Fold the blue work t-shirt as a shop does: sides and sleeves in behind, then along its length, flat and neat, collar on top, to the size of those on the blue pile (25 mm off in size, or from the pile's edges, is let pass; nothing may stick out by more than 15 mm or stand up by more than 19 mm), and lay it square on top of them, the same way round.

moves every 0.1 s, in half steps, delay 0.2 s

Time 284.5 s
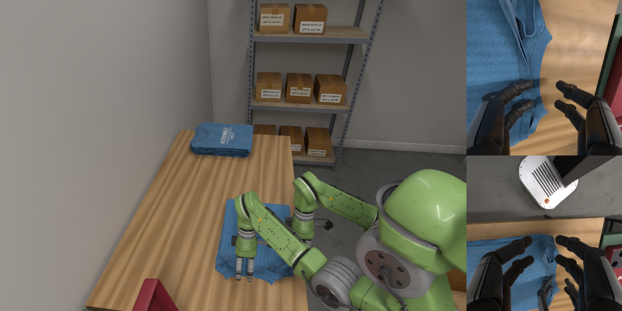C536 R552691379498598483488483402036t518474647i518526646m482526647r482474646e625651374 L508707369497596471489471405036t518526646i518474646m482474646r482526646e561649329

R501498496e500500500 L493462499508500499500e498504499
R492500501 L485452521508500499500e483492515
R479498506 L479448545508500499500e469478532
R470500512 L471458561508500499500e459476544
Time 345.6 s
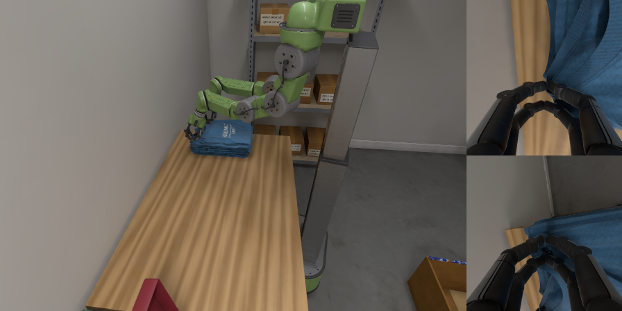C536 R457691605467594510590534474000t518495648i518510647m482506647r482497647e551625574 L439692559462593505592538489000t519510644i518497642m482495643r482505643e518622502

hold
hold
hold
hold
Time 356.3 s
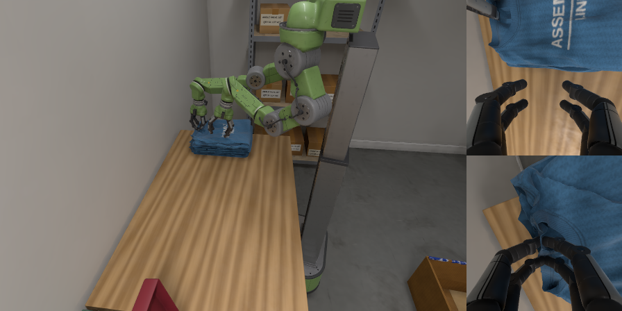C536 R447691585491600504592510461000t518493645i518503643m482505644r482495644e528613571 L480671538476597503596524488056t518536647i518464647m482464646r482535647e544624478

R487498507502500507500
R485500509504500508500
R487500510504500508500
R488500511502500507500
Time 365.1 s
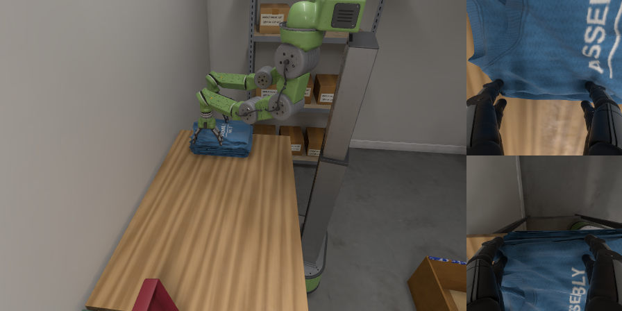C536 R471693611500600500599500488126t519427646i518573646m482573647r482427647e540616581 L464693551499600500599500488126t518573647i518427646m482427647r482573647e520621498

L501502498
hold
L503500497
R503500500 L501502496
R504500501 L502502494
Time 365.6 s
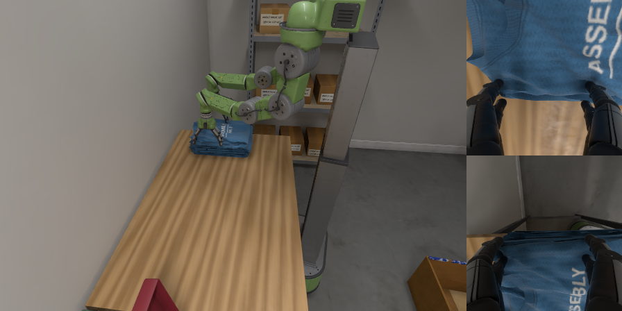C536 R470693611500600500599500488126t519427646i518573646m482573647r482427647e540616581 L464694551500600500599500488126t518573647i518427646m482427647r482573647e520621498

R504498501 L504500493
R504498501 L503500490
R506500502 L503502490
R506498502 L503502490i500501501
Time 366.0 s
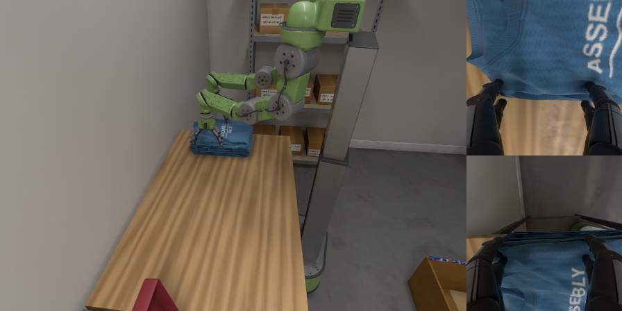C536 R471693612500600500599500488126t519427646i518573646m482573647r482427647e541616581 L464694550500600500599500488126t519573647i518427646m482427647r482573647e521622498

R504498501 L503500490
R504500501 L503502487
R506500502 L503502487
R506498502 L503500490
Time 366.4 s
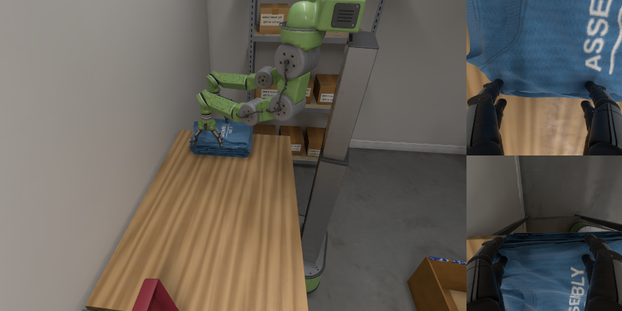C536 R472693613500600500599500488126t519427646i518573646m482573647r482427647e541617581 L464694548500600500599500488126t519573647i518426647m482427647r482573647e522623496

R504498501 L503502490t499500500
R504500501 L502502491i500502500
Rm500499500
L502500494
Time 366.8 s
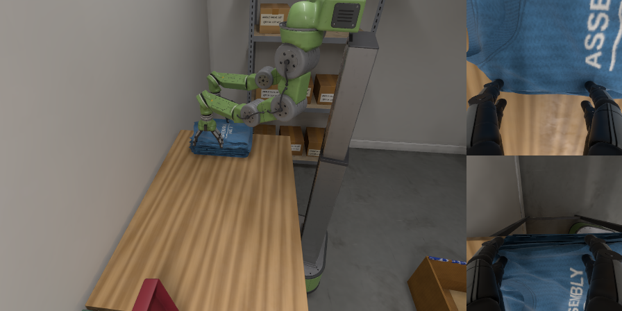C536 R472694613500600500599500488126t519427646i518573646m482573647r482427647e542617582 L465694546500600500599500488126t519573647i518426647m482427647r482573647e522623495

hold
hold
hold
R502498501
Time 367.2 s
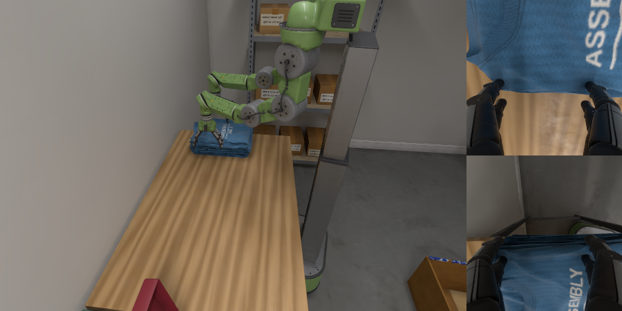C536 R473694613500600500599500488126t519427646i518573646m482572647r482427647e542617582 L465694546500600500599500488126t518573646i518428647m482427647r482573647e523623495

R502496501 L503500497
R502494501m500501500 L501496496
R503490500 L502490494500502500500
R503480500 L504478495i500500501
R507470498 L505466497i500499500
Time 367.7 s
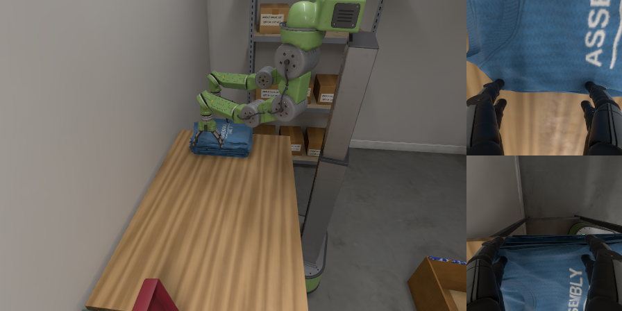C536 R473693614500600500599500488126t519427646i518573646m482573647r482427647e542617582 L465694546500600500599500488126t518573646i518428647m482427647r482573647e523623494

R513460497 L511456499t501500500
R517452495 L517452498
R527458496 L526458500
R538470492 L535470498498500499500
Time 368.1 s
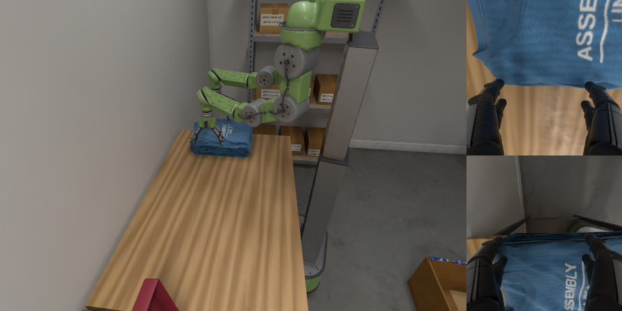C536 R474687614500600500599500488126t519427646i518573646m482574647r482427647e544616581 L466688545500600500599500488126t518573647i518427647m482427647r482573647e524622493

R553478489 L552478496
R566482489 L567482497
R566488489 L567488497
R560496490 L559494497
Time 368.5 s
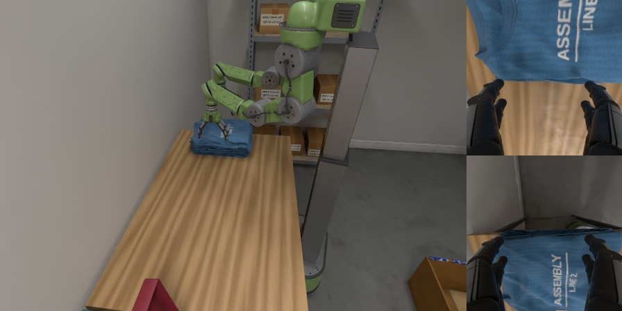C536 R482680613500600500599500488126t519427646i518573646m482574647r482427647e552616578 L474680545500600500599500487126t519573647i518427647m482427647r482573647e529620491

R549502491 L548502498
R538506492 L538506498
R528508494 L530508498
R522508495 L524508499
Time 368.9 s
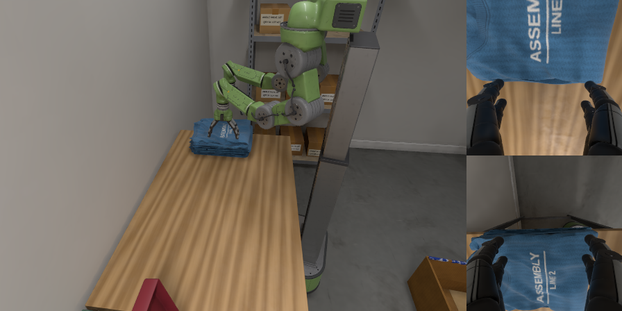C536 R495679611500600500599500488126t519427646i518573646m482574647r482427647e563618574 L487679545499600500599501487126t519573647i518427647m482427647r482573647e537621486

R517506495 L517506498
R511504496 L511504499
R505500497
L503500497
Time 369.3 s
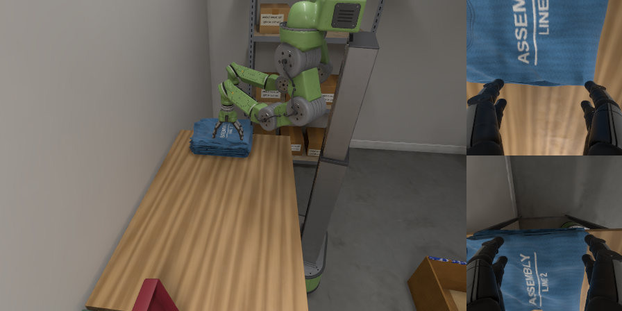C536 R500681610500600500599500488126t519427646i518573646m482574647r482427647e567619572 L492681545500600500599500488126t519573647i518427647m482427647r482573647e540622484

hold
R501500498
hold
R501504498 L501504498
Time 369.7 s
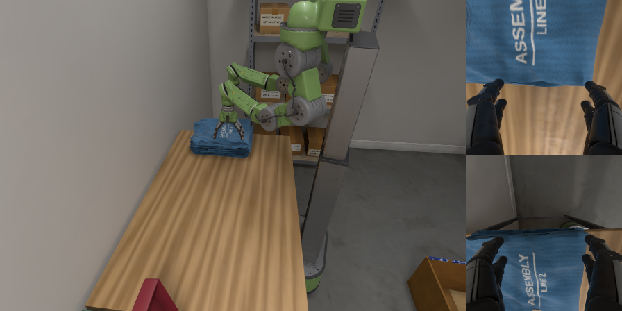C536 R500681610500600500599500488126t519427646i518573646m482574647r482427647e567619572 L492681545500600499599500487126t519573647i518427647m482427647r482573647e540622484

R501510498 L501510498
R501518498 L501518498
R501526498 L501526498
R500530497 L501530498
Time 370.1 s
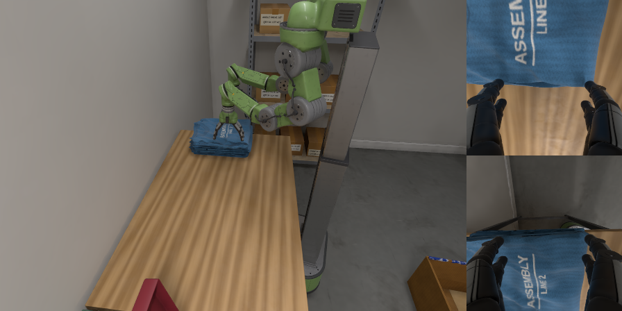C536 R500683610500600500599500488126t519427646i518573646m482574647r482427647e567620572 L492683545500600499599500488126t519573647i518427647m482427647r482573647e540622484

R500530497 L500530500502498501500
R501526498502500501500e500504500 L500526500e500518500
R501522498e501506498 L503524497e500512500
R501516498e500504500 L503518497e500508500
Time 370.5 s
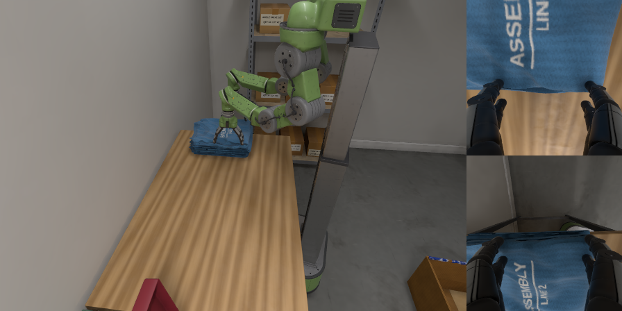C536 R500690610501600500599499488126t519427646i518573646m482574647r482427647e567622572 L492690545500600500599500488126t519573647i518427647m482427647r482573647e540624484

R501510498e499504502 L501510498e500502500
R501504498e500502500 Le499504502
Re500502500 Le500502500
Rm500499500
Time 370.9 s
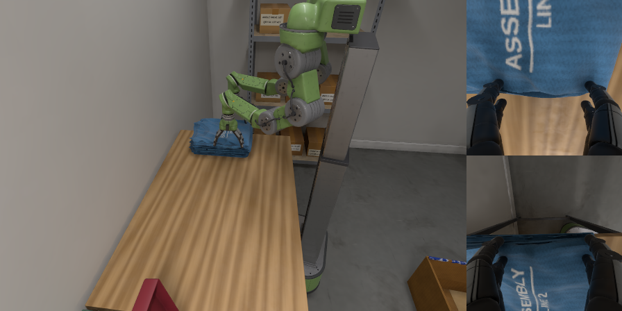C536 R500693610500600500599500488126t519427646i518573646m482574647r482427647e567623572 L492693545500600500599500488126t519573647i518427647m482427647r482573647e540626484

hold
Lt499500500i500501500
R501500498 L501502498
hold
R501502498 L501502498
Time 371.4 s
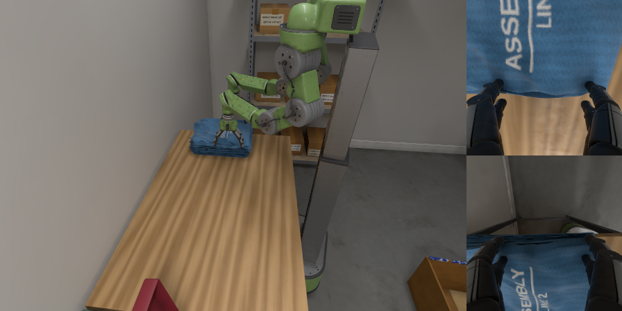C536 R500693610500600500599500488126t519427646i518573646m482573646r482427647e567623572 L492693545500600500599500488126t518573647i518427646m482427647r482573647e540626484

hold
L501502498
R501500498
R501502498 L501502498
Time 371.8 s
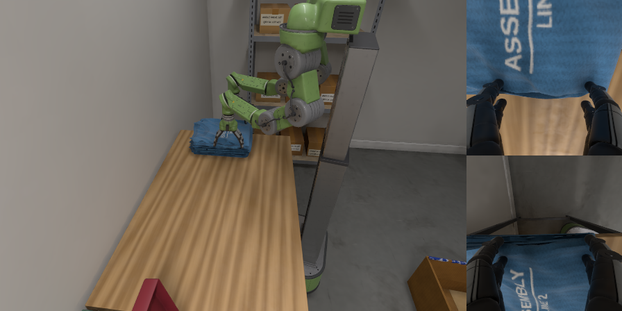C536 R500693610500600500599500488126t519427646i518573646m482573646r482427647e567623572 L492694545500600500599500488126t518573647i518427646m482427647r482573647e540626484

R501502498 Lt501500500
R501502498 L503502497
R503502500m500499501 Li500501501
R506502499 L505502497
R508502499m500499501 L507502495
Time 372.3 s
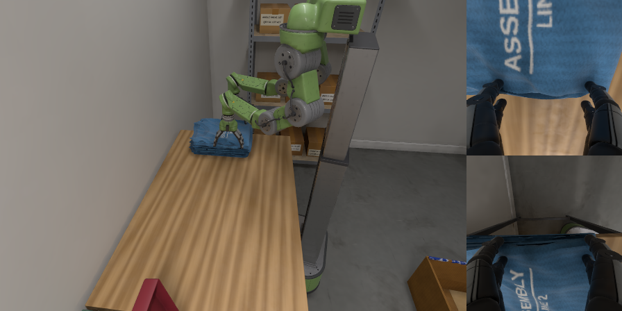C536 R500694610500600500599500488126t519427646i518573646m482573646r482427647e567623572 L492694545500600500599500488126t519573647i518427646m482427647r482573647e540626484

R510500500 L507502495i500502501
R510502500 L507504495i500503501
R510502500 L508504494t499500500
R510502500r500501500 L508502494
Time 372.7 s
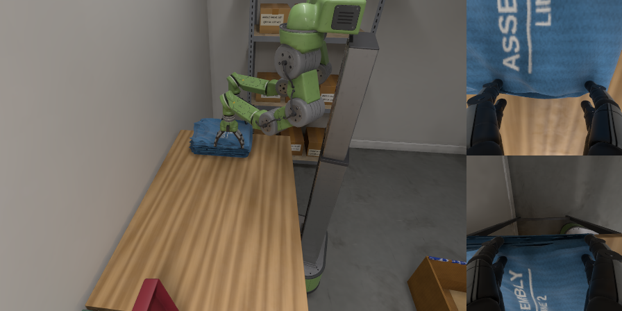C536 R501694610500600500599500488126t519427646i518573646m482573647r482426646e568623572 L493694544500600500599501488126t519573647i518425646m482427647r482573647e541627483

R510500500r500502501 L508502494i500504501
R509500502 L508504494
R507502501
R506502499m500500499 L505504494
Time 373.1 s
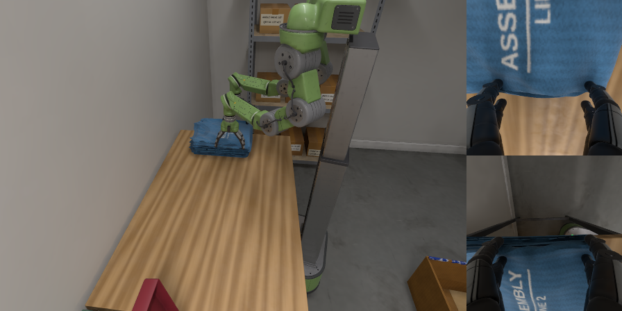C536 R502694610500600500599500488126t519427646i518573646m482573647r482426646e569623571 L494694543500600500599500488126t518572647i518426646m482427647r482573647e541627482

R506502499 Lt500501500
Rm500501499r500503501 Li500504502
L503502497
Rm500502500
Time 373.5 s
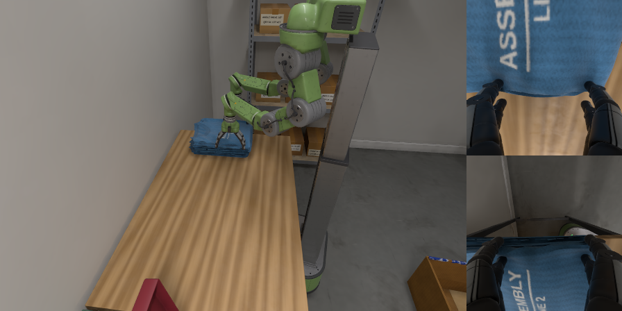C536 R503694610500600500599500488126t519427646i518573646m482572647r482426646e569624571 L495695543500600500599500489126t519572647i518426646m482427647r482573647e542627482

Lt499502500
R503498500r500503501 L503500497
R503492500 L504496495
R503486500 L504488495
R503476500 L504476498t500500499
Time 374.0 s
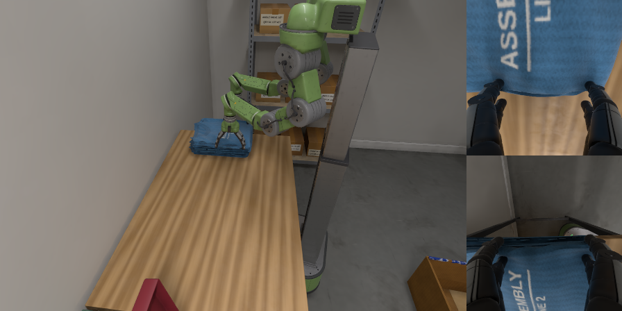C536 R503694611500600500599500488126t519427646i518573646m482573647r482427647e569624571 L495694543500600500599500488126t518574647i518427647m482427647r482573647e542627482

R501466498r500499500 L503466500i500502500
R498458499500498500500 L500458500t500499500i500498499
R497454495m500499500 L499454504498502499500
R491450492 L500450510i500497499
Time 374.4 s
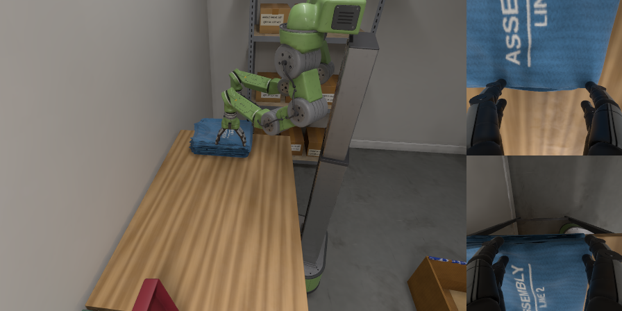C536 R503688611500600500599500488126t519427646i518573646m482574647r482428647e570622571 L495689543500600500599500488126t518574646i518430648m482427647r482573647e542625481

R485450490 L499450514
R483450489 L496450520
R483452486 L497454523
R481458485 L498460522
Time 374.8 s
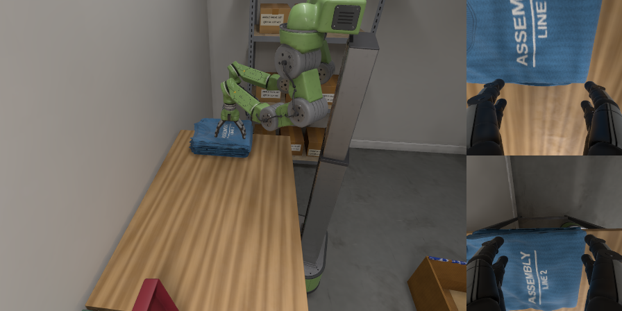C536 R501678609500600500599500489126t519427646i518573646m482573647r482427647e569619571 L494678545500600500599500487126t518573647i518428647m482427647r482573647e541621483

R484468487 L499468517
R490478490 L500478513
R497488495 L501488506
R500494497 L502494501
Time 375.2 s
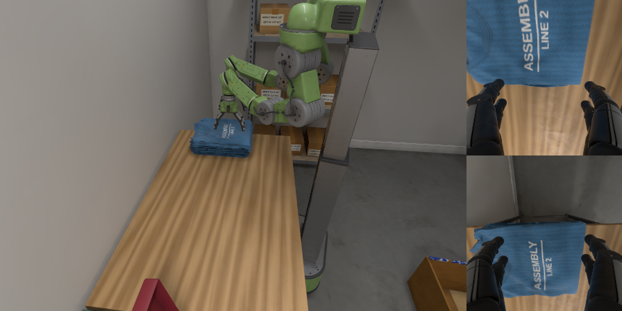C536 R497670607500600500599500489126t519427646i518573646m482573647r482427647e566615572 L494670550500600499599500487126t518573647i518427647m482427647r482573647e538617488

hold
hold
R497500495 L496500499
R489502491 L488502498
R483506486 L483506499
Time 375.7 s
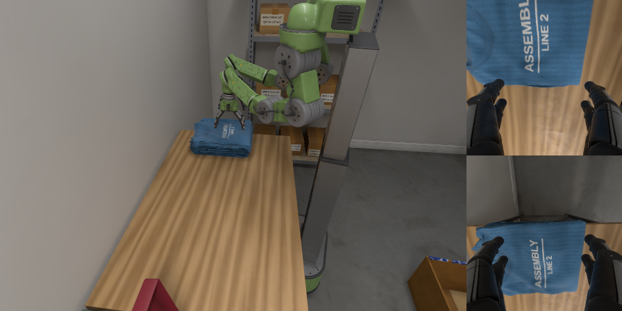C536 R497669606500600500599500489126t519427646i518573646m482573647r482427647e565614572 L494669551500600499599500487126t518573647i518427647m482427647r482573647e538616489

R478510482 L476510501
R472514480 L467514502503498500500
R468516476 L463516501
R466520475499502502500e477500499 L462518500e489500507
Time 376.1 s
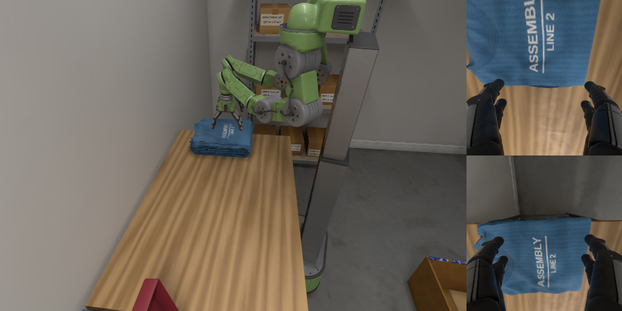C536 R492671603500600500599500489126t519427646i518573646m482573647r482427647e561615572 L489671551500600499599499488126t518573647i518427647m482427647r482573647e534617491

R466524475 L463522501
R472526477 L469526500
R478526479 L473526499
R481526485 L480526499
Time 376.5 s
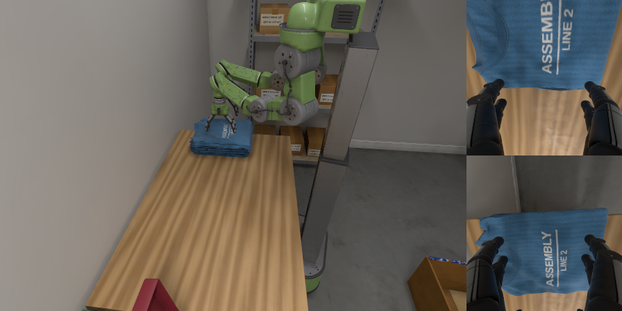C536 R485675599500600500599500488126t519427646i518573646m482573647r482427647e557615572 L481675552501600500599499488126t518573647i518427647m482427647r482573647e531616493

R486528489 L486528499
R492530491 L488530498
R495532491 L491532498
R495532493 L494532498
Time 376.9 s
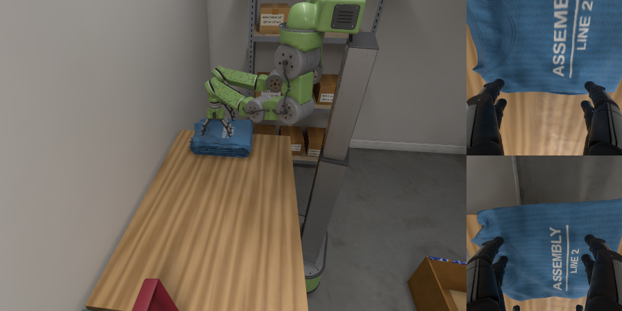C536 R480681596500600500599500488126t519427646i518573646m482573647r482427647e554617572 L476681552501600500599499488126t518573647i518427647m482427647r482573647e528618495

R497530495 L496532499
R499526494 L498526499
R500520497e498502499 L501522498e500516500
R501514498 L501514498
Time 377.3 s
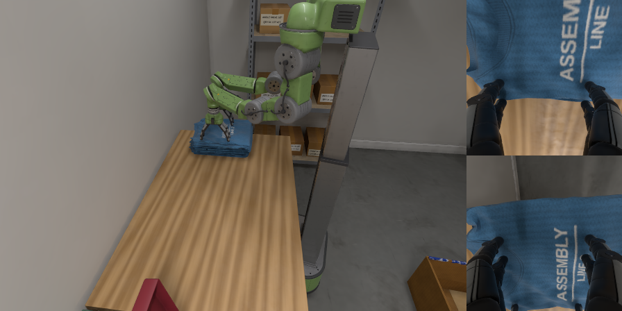C536 R479689594500600499599500488126t519427646i518573646m482573647r482427647e552620572 L474689552501600500599499488126t518573647i518427647m482427647r482573647e526620496

R501510498 L501508498
L501504498
hold
hold
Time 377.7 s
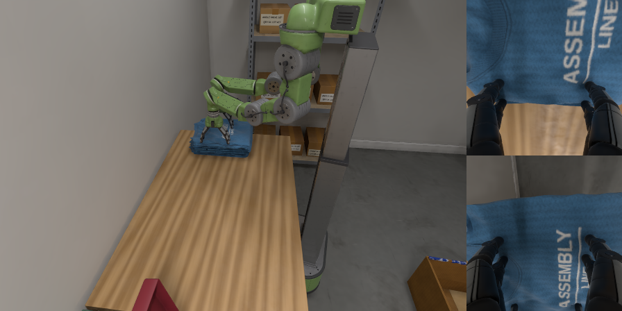C536 R479693594500600500599500488126t519427646i518573646m482573647r482427647e552621572 L474692552501600500599499488126t518573647i518427647m482427647r482573647e526622496

hold
R501500498 L501500498
R501504498 L501504498
hold
R504502498 L503504500
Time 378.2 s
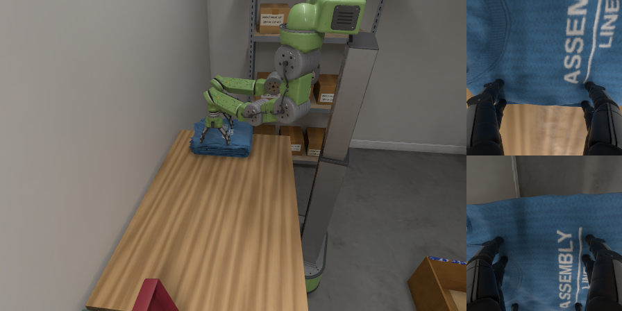C536 R478693594500600500599500488126t519427646i518573646m482573647r482427647e552621572 L474693552501600500599499488126t518573647i518427647m482426647r482573647e526623496

R501502498 L503504500t501500500m500501500
R501504498
R501504498 L501504498
R503504500 L503506497
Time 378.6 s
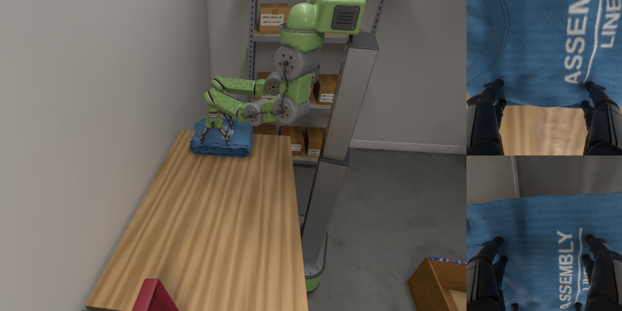C536 R478694594500600500599500488126t519427646i518573646m482573647r482427647e552621572 L474694552501600500599500488126t518573647i518427647m482427646r482573647e526623496

R503504500t500500501 L501504496
R502504501 L501504496
R502504501 L501506496
R502506501 L501506496t499499500
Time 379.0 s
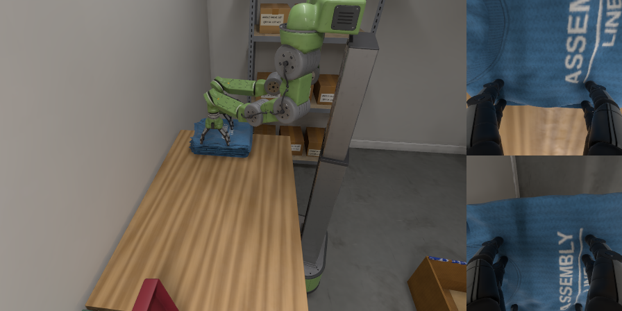C536 R479695594500600500599500488126t519427647i518573646m482573646r482427647e552621572 L474694552500600501599500488126t519574647i518427647m482427646r482573647e526623496

Ri500499501 L501506496r500499500
Rm500500501 Lm500502501
hold
Ri500498501r500500499
hold
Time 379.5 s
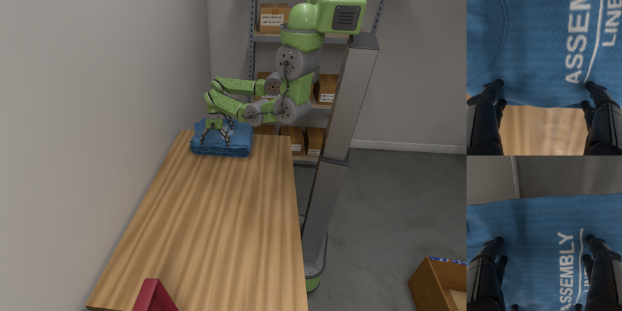C536 R478695594500600500599500488126t518427647i518574647m482574647r482427647e551621572 L473695552501600501599500488126t519574646i518427647m482427646r482573647e526623496

Rm500499500r500499499 Lt499498501
R504500501r500499500 L502500494
R504494501i500497501m500499500 L502492494
R504484501t500499500m500499500 L503482497499500502500
R503472503t500499499i500498500 L501472498499500502500t500499500
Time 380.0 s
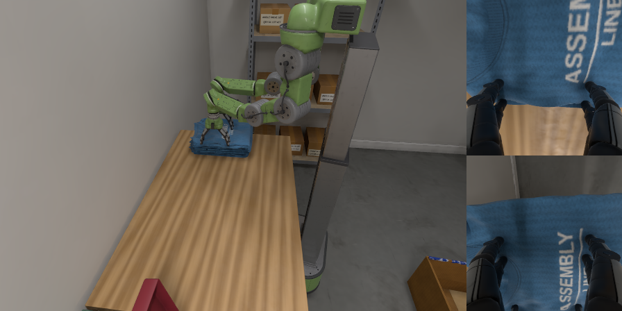C536 R479694594500600499599500488126t518427647i518573647m482573647r482426646e552621572 L474694551501600501599500488126t518573647i518427647m482427647r482573647e526623496

R503460505i500500499 L503460500m500499500
R502452507t500501500i500502499 L503454500t501501500
R501450511 L503450505
R498450519501500498500m500501500 L502448510
